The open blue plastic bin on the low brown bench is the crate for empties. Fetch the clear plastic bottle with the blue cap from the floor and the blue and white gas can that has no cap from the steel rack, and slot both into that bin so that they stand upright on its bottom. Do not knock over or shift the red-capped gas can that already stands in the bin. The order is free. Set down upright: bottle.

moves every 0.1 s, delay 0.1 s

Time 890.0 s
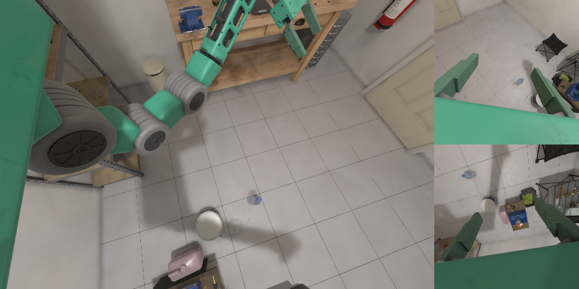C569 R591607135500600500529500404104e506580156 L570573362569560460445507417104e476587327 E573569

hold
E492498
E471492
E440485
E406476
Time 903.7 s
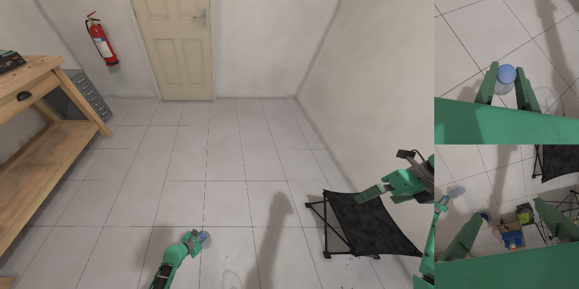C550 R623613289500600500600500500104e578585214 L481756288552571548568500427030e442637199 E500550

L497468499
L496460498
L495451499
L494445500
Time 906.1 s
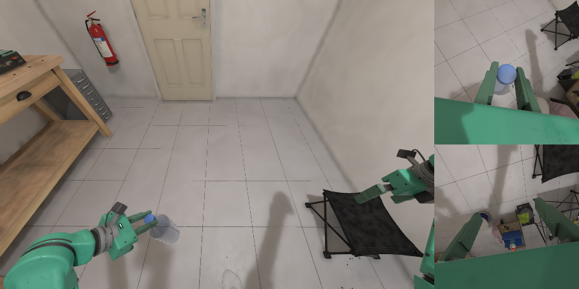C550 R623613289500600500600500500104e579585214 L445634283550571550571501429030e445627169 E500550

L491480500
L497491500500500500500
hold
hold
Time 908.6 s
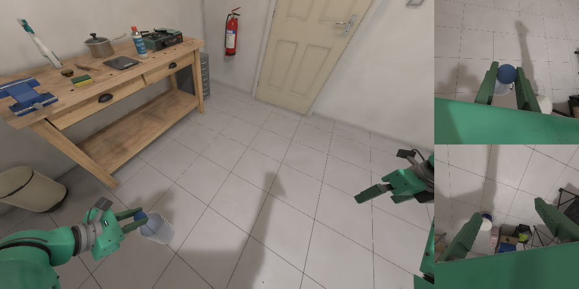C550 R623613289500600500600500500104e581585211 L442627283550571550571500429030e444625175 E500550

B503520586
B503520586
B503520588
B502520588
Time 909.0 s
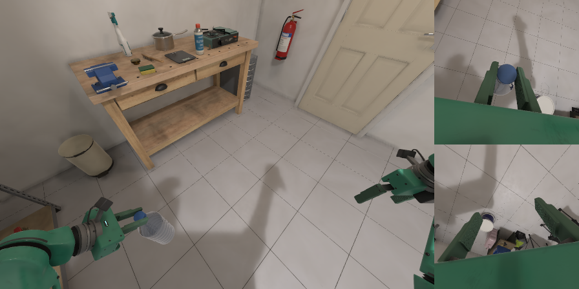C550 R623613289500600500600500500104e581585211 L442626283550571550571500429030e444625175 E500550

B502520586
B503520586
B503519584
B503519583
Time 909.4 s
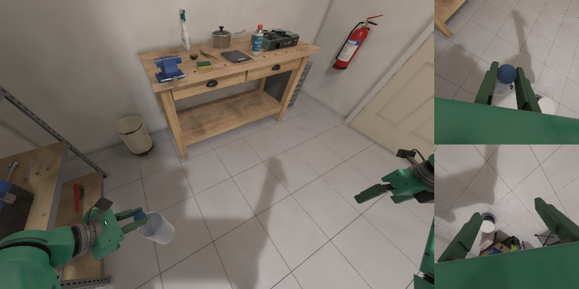C550 R623613289500600500600500500104e581585211 L442626283550571550571500429030e444625175 E500550

B503518580
B503518577
B502517574
B502516571
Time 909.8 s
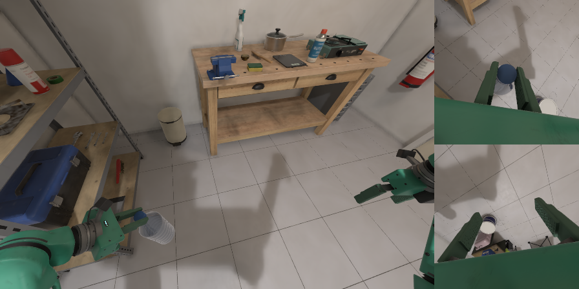C550 R623613289500600500600500500104e580585212 L442626283550571550571500429030e444625175 E500550

B502515567
B502514562
B502513557
B502512552
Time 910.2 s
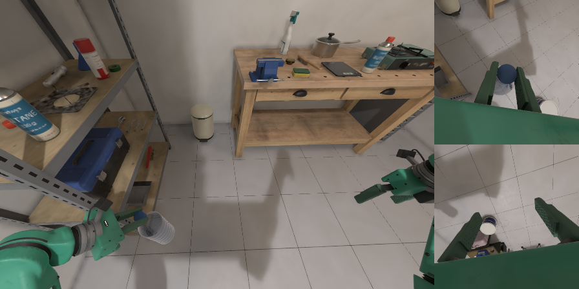C550 R623613289500600500600500500104e580585212 L442626283550571550571500429030e444625175 E500550

B502511546
B502509541
B502508535
B501507530
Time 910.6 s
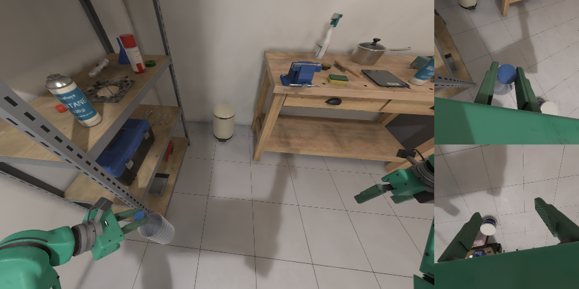C550 R623613289500600500600500500104e579585213 L442626283550571550571500429030e444625175 E500550

B501505523
B501504517
B501502510
B500501504
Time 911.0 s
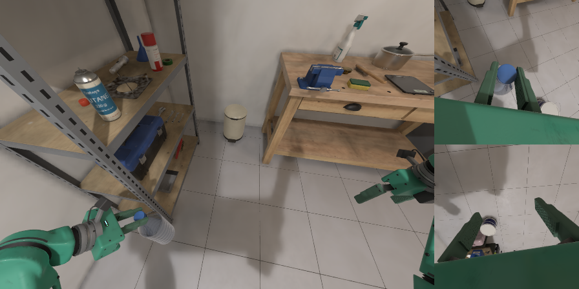C550 R623613289500600500600500500104e579585214 L442627283550571550571500429030e443625174 E500550

hold
hold
hold
hold
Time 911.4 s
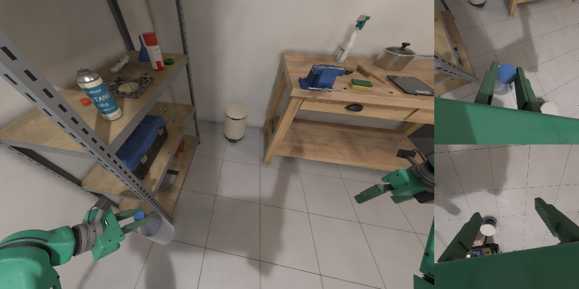C550 R623613289500600500600500500104e578585214 L442627283550571550571500429030e443625174 E500550

hold
hold
R501501500499498499500
R503502500499495497500
R504503501498493495500
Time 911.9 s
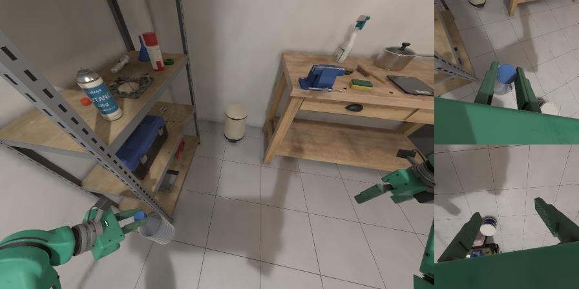C550 R623613289500600500600500501104e578585214 L442627283550571550571500429030e443625174 E500550

R506504501498490494500
R508504502497488492500
R510504503496485491500
R510504504495482489500
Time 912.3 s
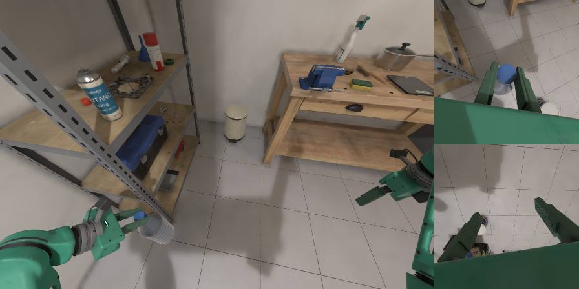C550 R626614290508600497599492514104e578586215 L442627283550571550571500429030e443625174 E500550

R511503505494480488500
R512502507493478486500e494509505 Le500499500
R514500509491476485500e494509505
R514498511490473483500e493511505 Le500500500
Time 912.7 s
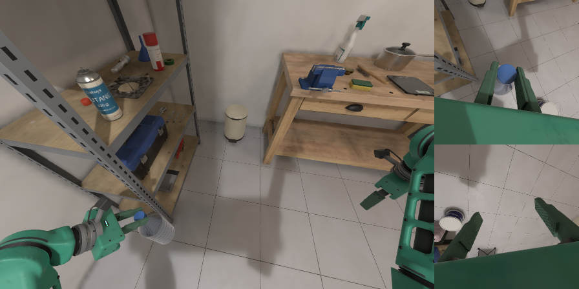C550 R630615292525597494589479540104e576589216 L442626283550571550571500429030e443625174 E500550

R514495514488471482500e492511504 Le500499500
R513493517486470481500
R511489521484468479500
R509485526483466477500
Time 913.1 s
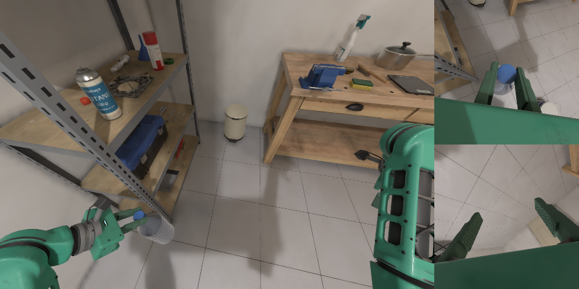C550 R635613297550586494560471574104e573592218 L442626283550571550571500429030e443624174 E500550

R505482530481465476500
R500478534479465474500
R493474538477465472500
R486471542476465469500
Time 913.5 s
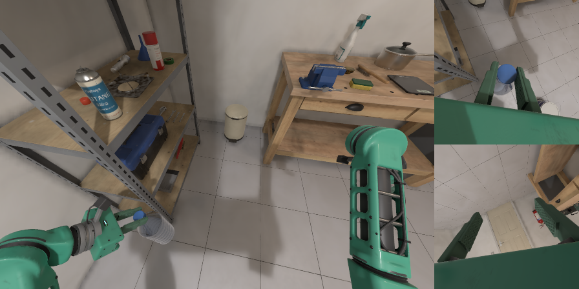C550 R638606308576565504510482598104e568594219 L442626283550571550571500429030e443624174 E500550

R477467545474465467500
R467464548473465464500
R457461549473467461500
R448458550475469459500
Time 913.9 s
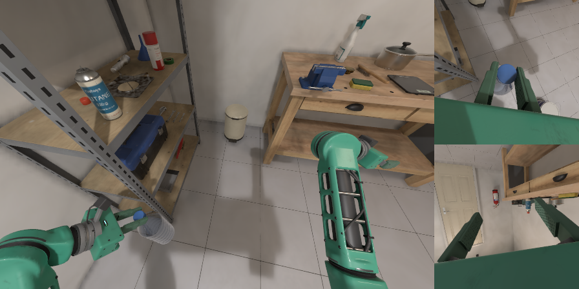C550 R630593326590533527464523591104e563597218 L442626283550571550571500429030e443624174 E500550

R440453549480472458500
R437446547488475459500
R434438544496477461500
R433432541504478465500
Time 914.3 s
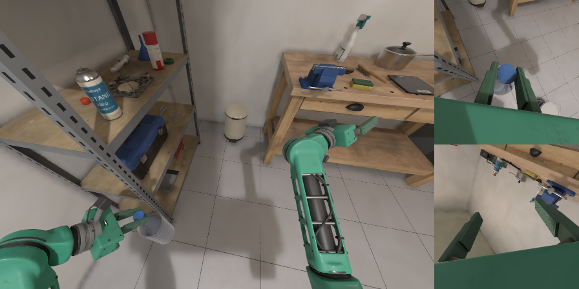C550 R607575345582496556461568562104e558599217 L442626283550571550571500429030e443624174 E500550

R430428537508478468500
R426432532509478471500
R421437527508477471500
R416446524506477472500
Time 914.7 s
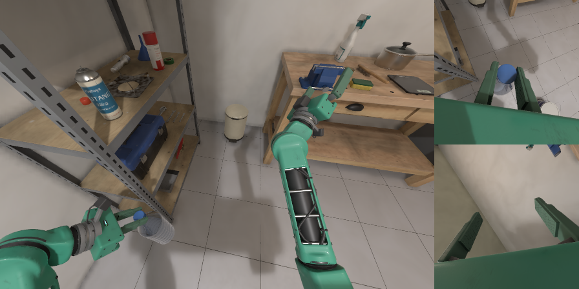C550 R580548359553460575478578558104e555599221 L442626283550571550571500429030e443624174 E500550

R416455519504477472500
R420465516501479472500
R429476513498481471500
R441484511497484471500
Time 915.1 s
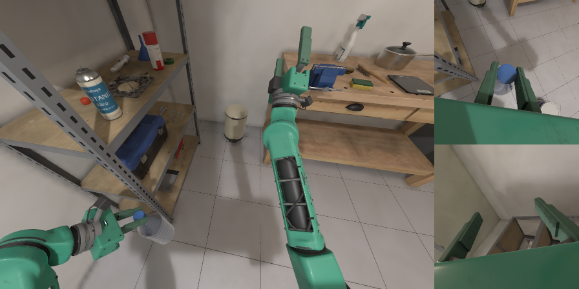C550 R547530368510443581491581558104e552600228 L442626283550571550571500429030e443624174 E500550

R453490509496486472500
R457493506495487469500
R456493502496485465500
R466499499497487467500
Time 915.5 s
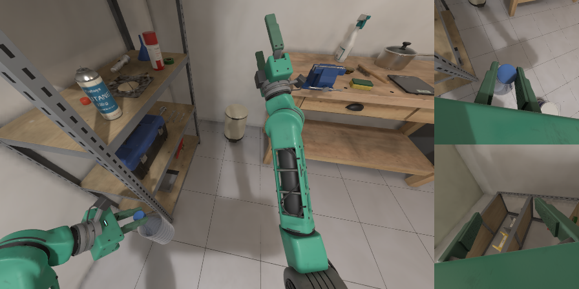C550 R529527372477450584511584553104e552608240 L442626283550571550571500429030e443624174 E500550

R477510499496489471500
R482512496496490472500
R487514495496490472500
R491516494496491473500
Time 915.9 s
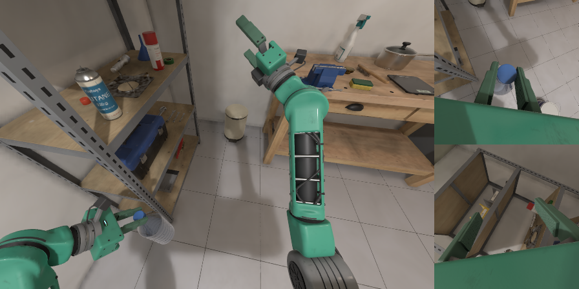C550 R517528371447470579537576554104e555604246 L442626283550571550571500429030e443624174 E500550

R495518493496492473500
R499520492497492474500
R503520490497492475500
R508520490497493476500
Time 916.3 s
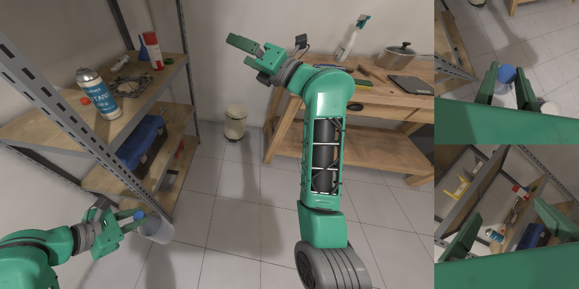C550 R514535369432496573556561556104e558598249 L442626283550571550571500429030e443624174 E500550

R511520490497494476500
R514520490497494477500
R516518490497494478500
R518518490497494479500
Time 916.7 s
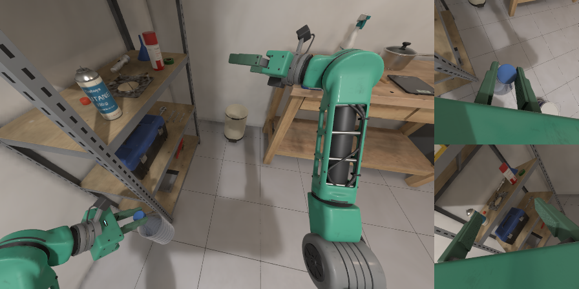C550 R518543365428521567568543560104e561592252 L442626283550571550571500429030e443624174 E500550

R520515490498495480500
R521514490498496482500
R521512491498496483500
R520512492498496484500
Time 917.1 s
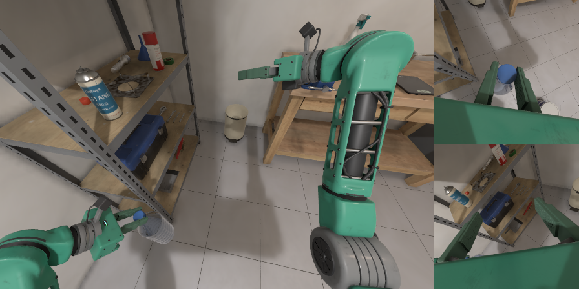C550 R526549360433541561573525564104e564588253 L442626283550571550571500429030e443624174 E500550

R520510493498497485500
R520507493498498486500
R519506494498498488500
R517506494498498490500e503485495 Le500501500
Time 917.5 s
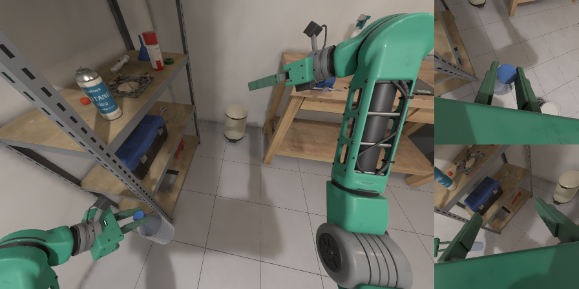C550 R534553357440556557574511566104e566584254 L442626283550571550571500429030e443624174 E500550

R515505495499498491500
R512504495499498492500
R510504497499499494500
R508501498500499496500
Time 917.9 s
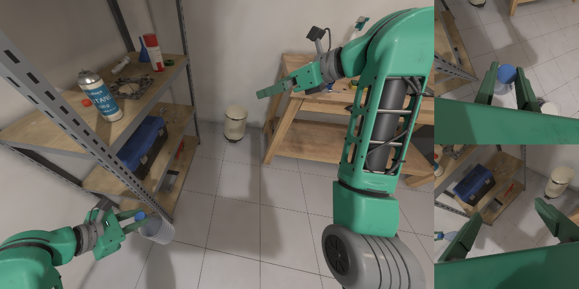C550 R540557355446564555573503568104e567582253 L442628283550571550571500429030e443626174 E500550

R506500499500500497500
hold
hold
hold
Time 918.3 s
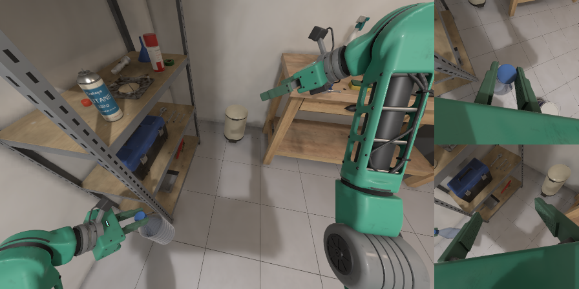C550 R543557355449567554573500569104e567581253 L442628283550571550571500429030e443626174 E500550

hold
B500500501
B500499503
B501499506
B502499509
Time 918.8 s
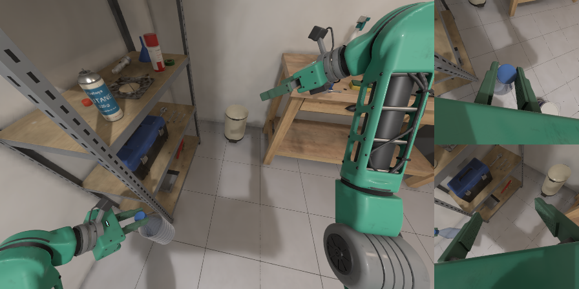C550 R543557355449567554573500569104e567581253 L442628283550571550571500429030e443626174 E500550

B502498511
B502498512
B502498514
B503498515
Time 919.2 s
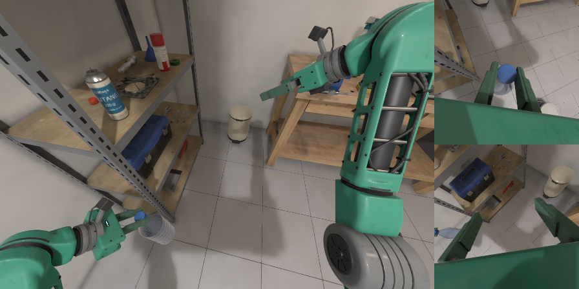C550 R543557355449567554573500569104e567581253 L442627283550571550571500429030e443626174 E500550

B503497516
B503497517
B503497518
B503497518
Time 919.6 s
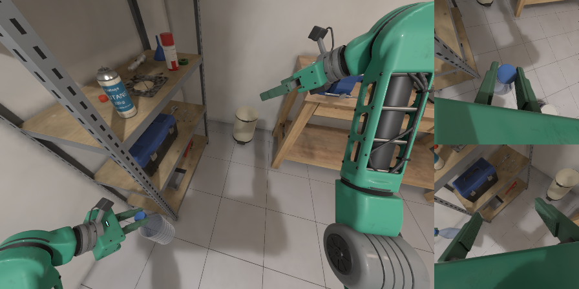C550 R543557355449567554573500569104e567581253 L442627283550571550571500429030e443626174 E500550

B502497517
R500500500 B502498516
B502498514
B503498513
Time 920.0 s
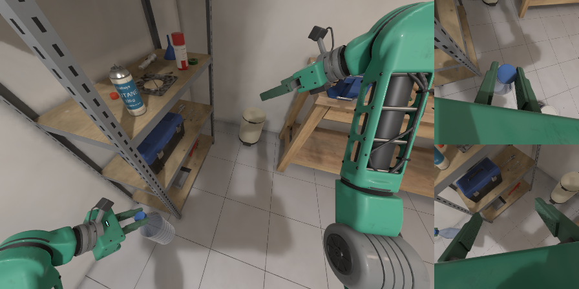C550 R543557355449567554573500569104e567581253 L442627283550571550571500429030e443626174 E500550

B502498511
B502498509
B501499507
B501499505
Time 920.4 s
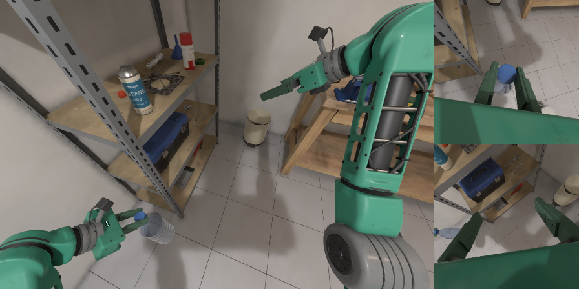C550 R543557355449567554573500569104e567581253 L442627283550571550571500429030e443626174 E500550

hold
B500500501
B500500503
B501499506
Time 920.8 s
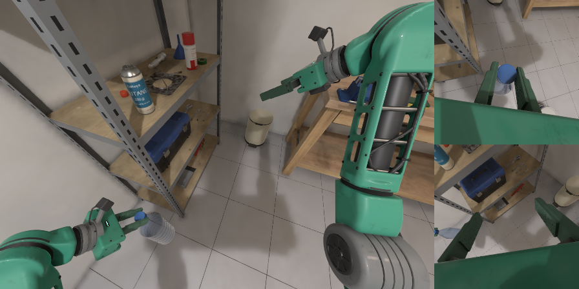C550 R543558355449567554573500569104e567581253 L442628283550571550571500429030e443626174 E500550

B501499508
B502498510
B502498512
B502498513
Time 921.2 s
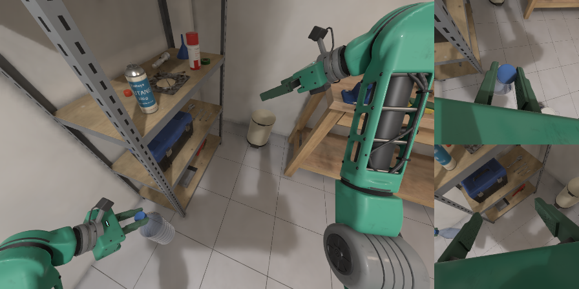C550 R543558355449567554573500569104e567581253 L442627283550571550571500429030e443626174 E500550

B502498515
B503497516
B503497517
B503497517
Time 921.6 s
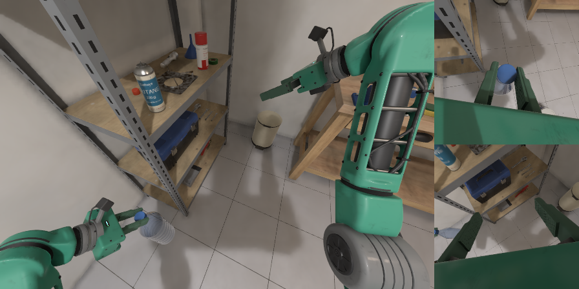C550 R543558355449567554573500569104e567581253 L442627283550571550571500429030e443626174 E500550

B503497517
B503497517
B503498517
B502498516
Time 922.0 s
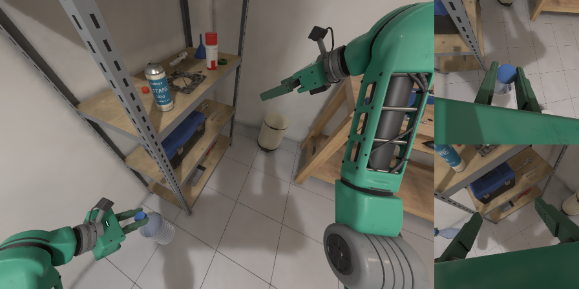C550 R543558355449567554573500569104e567581253 L442627283550571550571500429030e443626174 E500550

B502498514
B502498512
B502498510
B501498508
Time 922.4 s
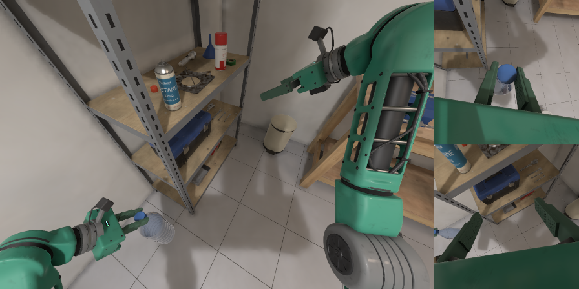C550 R543558355449567554573500569104e567581253 L442628283550571550571500429030e443626174 E500550

B501499506
B501500504
hold
B500500502
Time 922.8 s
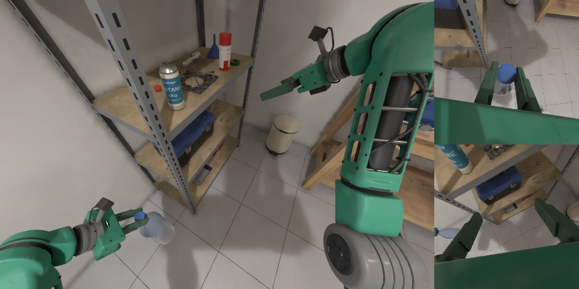C550 R543558355449567554573500569104e567581253 L442628283550571550571500429030e443626174 E500550

B500499504
B501498506
B502498508
B502498511
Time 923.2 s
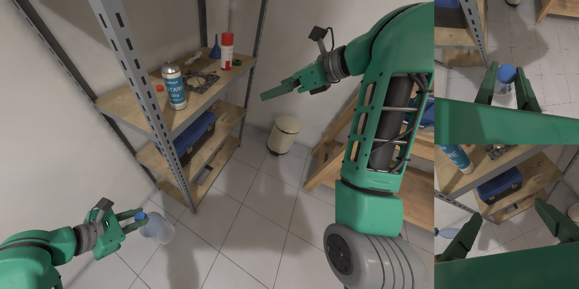C550 R543558355449567554573500569104e567581253 L442628283550571550571500429030e443626174 E500550

B502498513
B502498514
B503498516
B503498517
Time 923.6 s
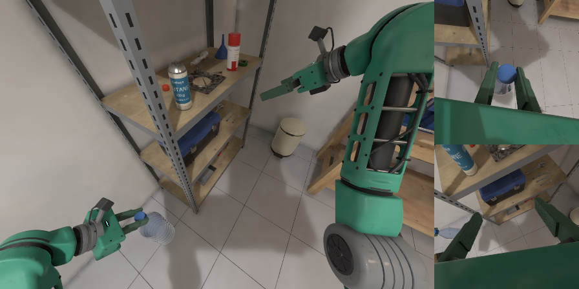C550 R543558355449567554573500569104e567581253 L442627283550571550571500429030e443626174 E500550

B503497517
B503497517
B503497517
B503497517
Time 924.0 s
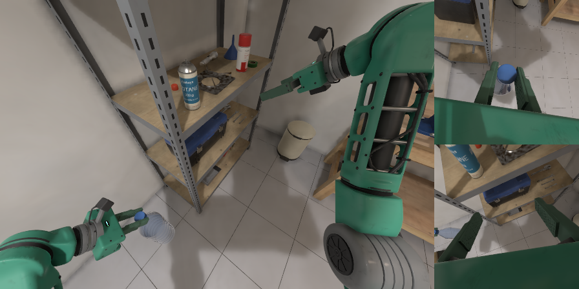C550 R543558355449567554573500569104e567581253 L442627283550571550571500429030e443626174 E500550

B502497516
B502498514
B502498513
B502499511
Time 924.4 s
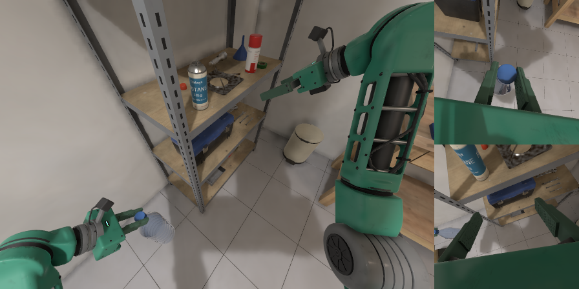C550 R543558355449567554573500569104e567581253 L442627283550571550571500429030e443626174 E500550

B502499509
B501499506
B500499504
hold
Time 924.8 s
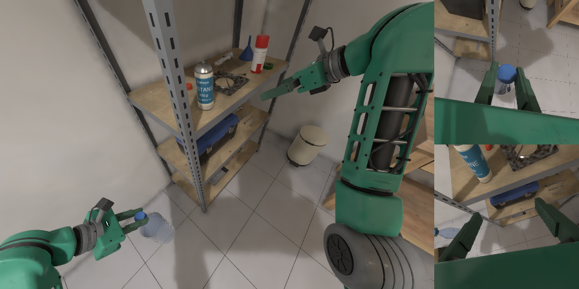C550 R543558355449567554573500569104e567581253 L442627283550571550571500429030e443626174 E500550

B501500502
B501499504
B501499506
B501499508
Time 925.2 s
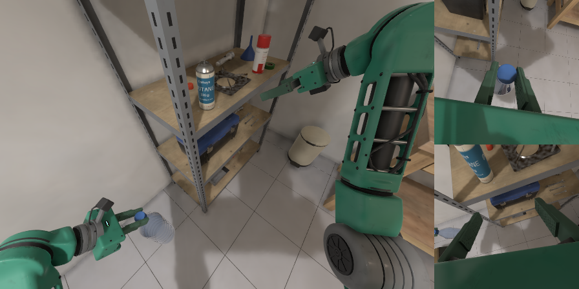C550 R543558355449567554573500569104e567581253 L442627283550571550571500429030e443626174 E500550

B502498510
B502498513
B502498515
B503497516
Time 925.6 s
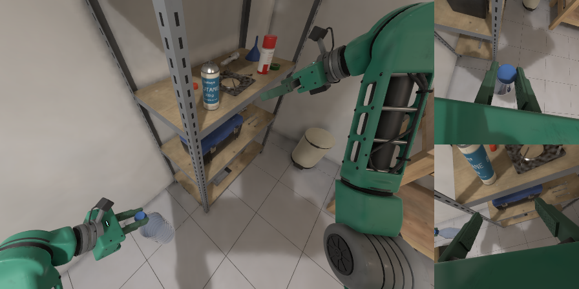C550 R543558355449567554573500569104e567581253 L442627283550571550571500429030e443626174 E500550

B503497516
B503497517
B503497517
B503497517
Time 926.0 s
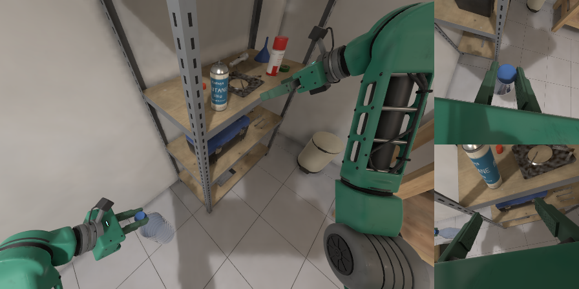C550 R543558355449567554573500569104e567581253 L442628283550571550571500429030e443626174 E500550

B503498517
B502498516
B502498514
B502498512
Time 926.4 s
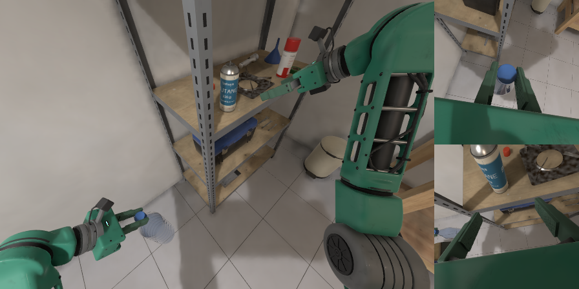C550 R543558355449567554573500569104e567581253 L442627283550571550571500429030e443626174 E500550

B502498510
B501498508
B501499506
B501500504
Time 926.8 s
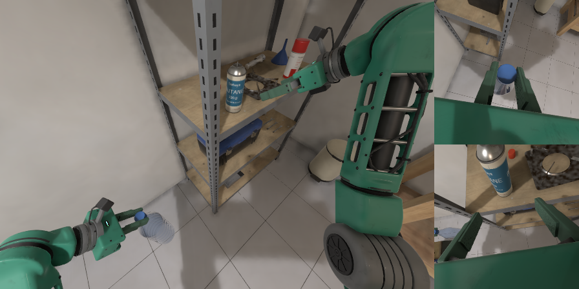C550 R543557355449567554573500569104e567581253 L442627283550571550571500429030e443626174 E500550

hold
hold
hold
hold
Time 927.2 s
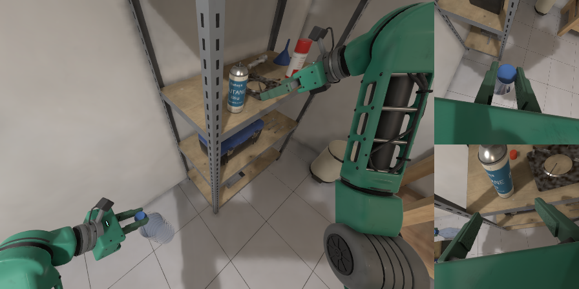C550 R543558355449567554573500569104e567581253 L442627283550571550571500429030e443626174 E500550

hold
hold
R493500506
R486501512
